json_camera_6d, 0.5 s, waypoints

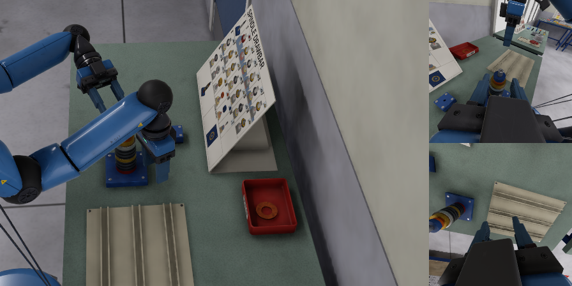R -138 60 1502, -6 70 72, 54 62 -56, 52. L -258 -93 1638, 49 82 -28, -83 36 -42, 47. Base. Camera 2175, 6 -70 -71
{"right": {"position": [-0.138, 0.060, 1.502], "rotation": [0.837, -0.354, 0.417, 0.544, 0.625, -0.560], "gripper": 0.052}, "left": {"position": [-0.258, -0.093, 1.638], "rotation": [0.247, -0.439, -0.864, -0.833, 0.359, -0.421], "gripper": 0.047}, "base": [0.000, 0.000, 0.000]}

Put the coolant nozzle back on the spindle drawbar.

{"right": {"position": [-0.138, 0.060, 1.502], "rotation": [0.837, -0.354, 0.417, 0.544, 0.625, -0.561], "gripper": 0.052}, "left": {"position": [-0.282, -0.122, 1.660], "rotation": [0.245, -0.440, -0.864, -0.835, 0.357, -0.419], "gripper": 0.047}, "base": [0.000, 0.000, 0.000]}
